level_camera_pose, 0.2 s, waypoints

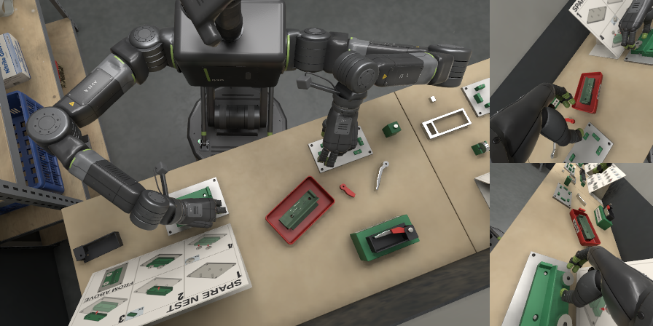R -112 950 91, -1 100 0, 100 1 5, 42, tips 15 18 125, 24 75 125, 7 75 125, -10 41 66, -21 39 59. L 204 817 240, 0 100 0, 9 0 100, 52, tips 15 -13 124, 23 -80 125, 6 -81 125, -10 -41 66, -21 -39 59. Base. Camera 1009, 0 97 23, 100 0 0
R472737273499600500600501505042t500500500i500500500m500500500r500500500l500500500 L551704310500600500509500600052t500500500i500500500m500500500r500500500l500500500 B500500500

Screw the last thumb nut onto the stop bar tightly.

R472737273500600500589500546042l501500500 Lt500501500
